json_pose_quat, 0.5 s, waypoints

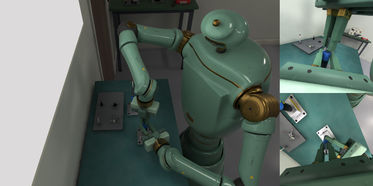R 405 -6 128, 0 0 -100, -72 69 0, 12. L 406 -7 92, 8 -99 -10, -100 -8 0, 24. Base. Camera 665 535 895, -29 -65 -70, -91 41 -1
{"right": {"position": [0.405, -0.006, 0.128], "rotation": [0.000, -0.394, 0.919, -0.001], "gripper": 0.012}, "left": {"position": [0.406, -0.007, 0.092], "rotation": [0.453, 0.546, -0.503, 0.493], "gripper": 0.024}, "base": [0.000, 0.000, 0.000]}

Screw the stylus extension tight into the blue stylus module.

{"right": {"position": [0.405, -0.005, 0.127], "rotation": [0.001, 0.189, 0.982, -0.001], "gripper": 0.009}, "left": {"position": [0.406, -0.007, 0.091], "rotation": [0.453, 0.547, -0.503, 0.493], "gripper": 0.000}}
